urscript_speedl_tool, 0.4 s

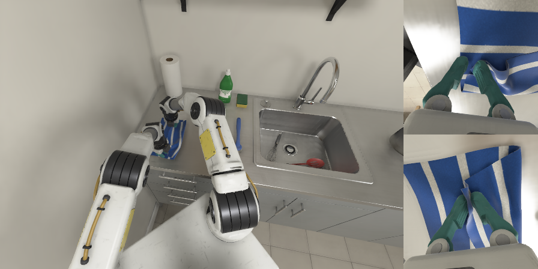R -156 726 636, -2 97 23, 100 4 -7, 1. L -187 727 452, 1 100 7, 44 -7 90, 9. Camera 1657, 0 79 62, 100 0 0

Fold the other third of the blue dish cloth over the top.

speedl(in_tool([0.000, 0.000, 0.000, 0.00, 0.00, 0.00]), a=5) # right
rq_move(255) # right
speedl(in_tool([0.000, 0.000, 0.000, 0.00, 0.00, 0.00]), a=5) # left
rq_move(222) # left
